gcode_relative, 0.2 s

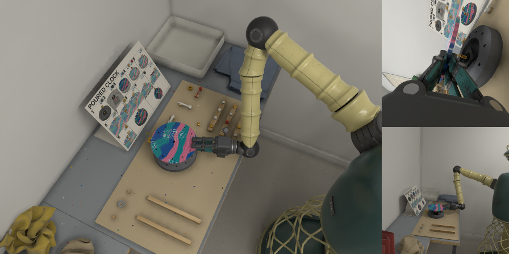R 683 -277 107, 100 3 2, 2 1 -100, 8. Base. Camera 616 369 1336, 7 -51 -86, -99 -11 -1

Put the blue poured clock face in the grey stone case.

G91 G1 X0.1 Y-0.1 Z-14.8 A0.0 B0.0 C0.0 S0.0
